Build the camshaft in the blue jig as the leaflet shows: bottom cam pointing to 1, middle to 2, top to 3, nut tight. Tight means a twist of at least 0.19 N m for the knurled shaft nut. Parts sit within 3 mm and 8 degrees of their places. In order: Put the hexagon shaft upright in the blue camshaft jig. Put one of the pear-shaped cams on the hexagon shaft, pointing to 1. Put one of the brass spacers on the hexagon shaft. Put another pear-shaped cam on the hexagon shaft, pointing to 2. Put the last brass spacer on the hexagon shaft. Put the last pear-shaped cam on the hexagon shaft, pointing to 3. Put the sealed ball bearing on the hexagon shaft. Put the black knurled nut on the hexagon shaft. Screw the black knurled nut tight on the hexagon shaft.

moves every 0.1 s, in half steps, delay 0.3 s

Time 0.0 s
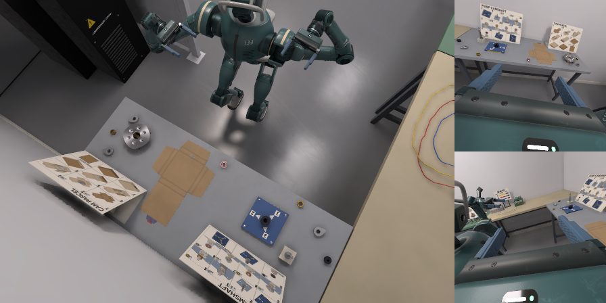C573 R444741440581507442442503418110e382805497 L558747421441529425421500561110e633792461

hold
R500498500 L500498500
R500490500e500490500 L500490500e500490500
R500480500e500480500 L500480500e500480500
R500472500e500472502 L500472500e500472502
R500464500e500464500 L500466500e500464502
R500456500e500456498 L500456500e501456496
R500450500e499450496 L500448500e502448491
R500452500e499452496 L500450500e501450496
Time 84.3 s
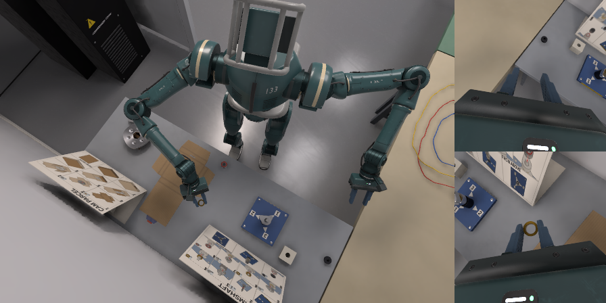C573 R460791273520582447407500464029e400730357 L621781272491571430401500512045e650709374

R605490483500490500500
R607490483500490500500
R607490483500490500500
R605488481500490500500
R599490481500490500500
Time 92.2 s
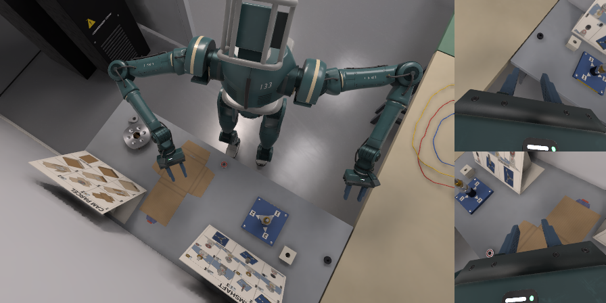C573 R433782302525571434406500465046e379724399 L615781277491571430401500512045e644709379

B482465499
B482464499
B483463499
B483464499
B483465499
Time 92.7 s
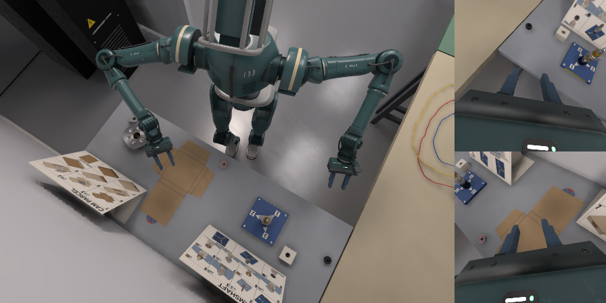C573 R418782315524571434406500465046e365724413 L600781290491571430401500513045e629709391

B484467499
B485470500
B487474500
B489478499
B491482499
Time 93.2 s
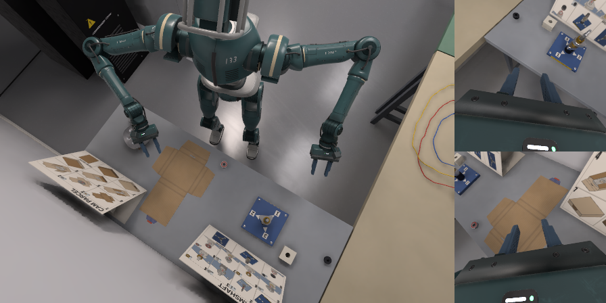C573 R401782330524571433406500466046e348724428 L583781304490570430401500513045e613709405

B493486500
B496491500
hold
hold
hold
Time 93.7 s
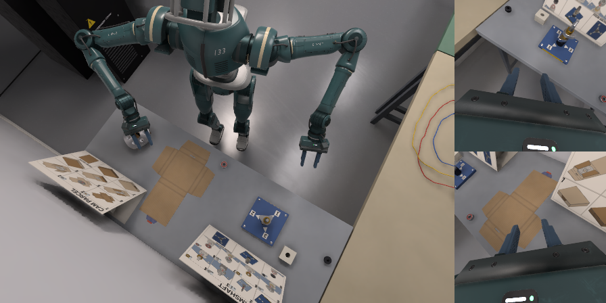C573 R392782339524571433406500466046e339724437 L574781313490570430401500513045e603709414

hold
hold
hold
hold
R480514524502502501535
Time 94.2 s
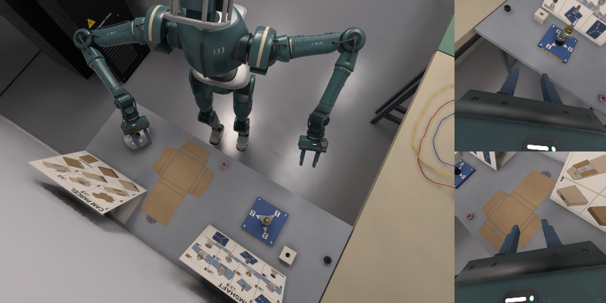C573 R391782339524571433406500466046e338724437 L573781313490571430401500513045e603709414

R460528549507504502500
R445538570509504504500
R440542580512504505500
R438542587514506504500
R438540589516508504500
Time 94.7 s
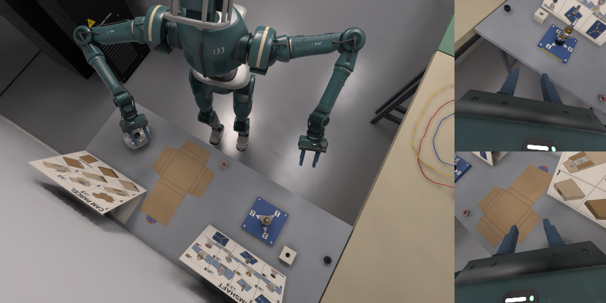C573 R387785344522572435405500467056e338724443 L573781313490571430401500513045e603709414

R441540590516508504500
R441538592516506504500
R444538593516506504500
R445540593516506504500
R447542590513506502500e521484550
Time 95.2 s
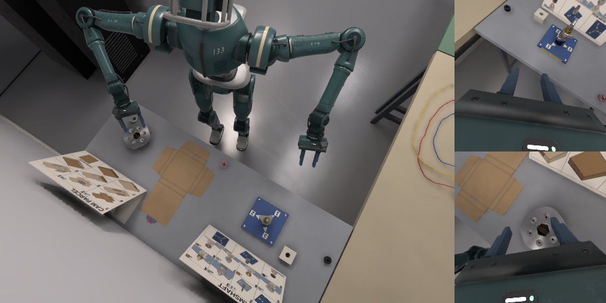C573 R370796367516581443404500473081e340719463 L573781313490571430401500513045e603709414

R452540580511506503500
R466538556509504502500
R482536530506502500500
R493522510
R497508503
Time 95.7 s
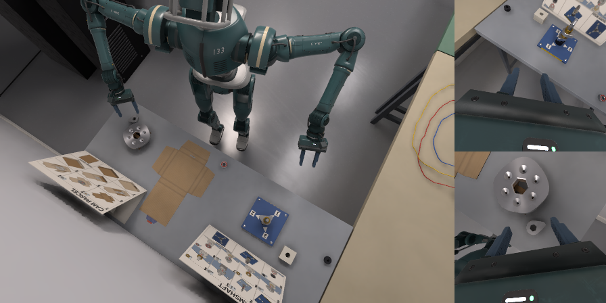C573 R355807391510588453402500479081e346714478 L573781313490571430401500513045e603709414

hold
hold
hold
hold
hold
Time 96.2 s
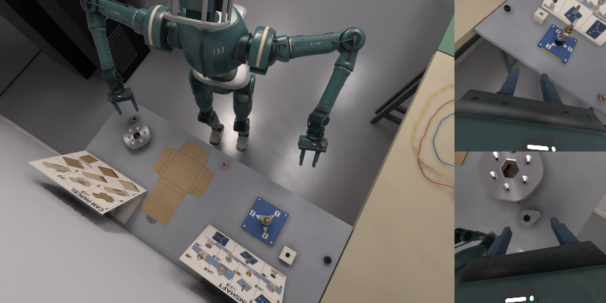C573 R353812395510589455402500480081e346714477 L573781313490571430401500513045e603709414

hold
R505520488
R508540477501498502500
R507544475
R505538480500498500500
R504530484
R503524489
R500514494
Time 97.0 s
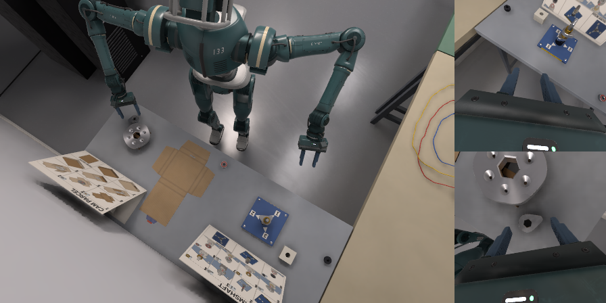C573 R354818391510589455402500479081e343717470 L573781313490571430401500513045e603709414

hold
hold
hold
R500500500500500500460
R500500500500500500460
R500500500500500500460
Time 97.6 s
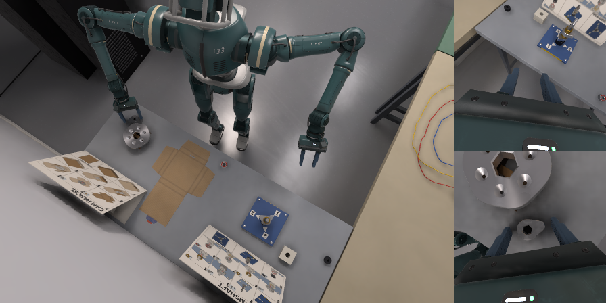C573 R355824389510589455402500478081e341720465 L573781313490571430401500513045e603709414

R500500500500500500460
R500500500500500500460
R500500500500500500490
R499486498500498500490
R499460498500496500490
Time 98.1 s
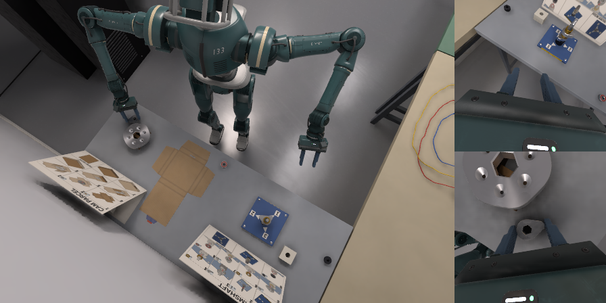C573 R355824389510589455402500478057e341720465 L573781313490571430401500513045e603709414

R497436490500490500500
R496420480500482500500
R493414469499476498500
R488416460499474498500
R484420451499474498500
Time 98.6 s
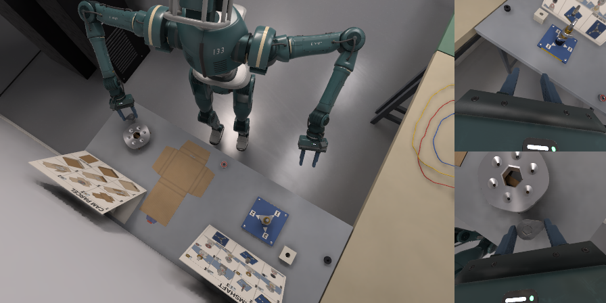C573 R354814388512589456404500473056e342718469 L573781313490571430401500513045e603709414

R482424445500474500500
R480432443500474500500
R480438443500476500500
R481448449500482500500
R485464463500488500500
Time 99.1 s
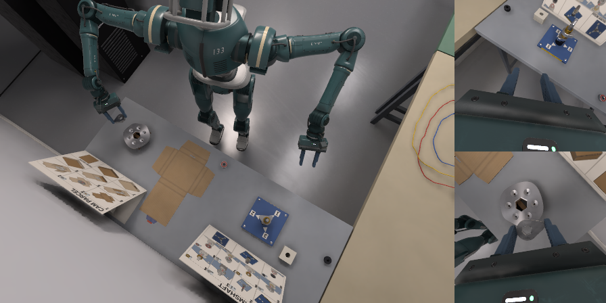C573 R350792375522589461413500450056e342717469 L573781313490571430401500513045e603709414

R491478477498494501500
R497492490498498501500
hold
R500500500
hold
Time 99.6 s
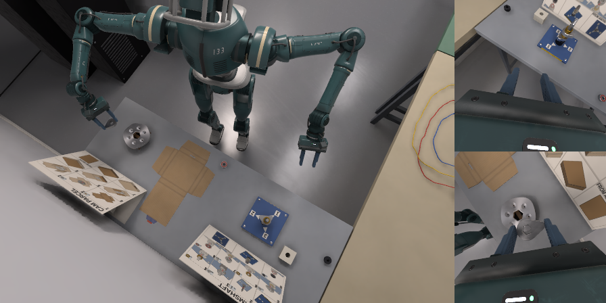C573 R346782365527589464420500440056e339719459 L573781313490571430401500513045e603709414

B501501500
B503504500
B506509500
B509514500
B511518500
B514522500
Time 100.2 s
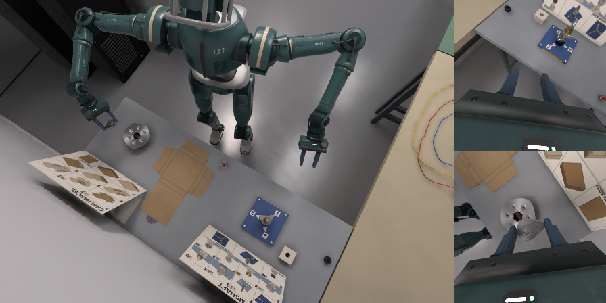C573 R347783364527589464420500440056e340719458 L574781312490570430401500513045e603709414

B517525500
B519529500
B520532500
B522534500
B523535500
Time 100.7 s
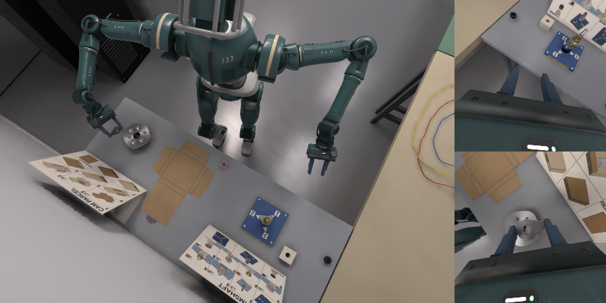C573 R356782354527589464420500440056e348719449 L583781302490570430401500513045e611709404

B524537500
B524538500
B525538500
R500498500 B524536499
B523535499
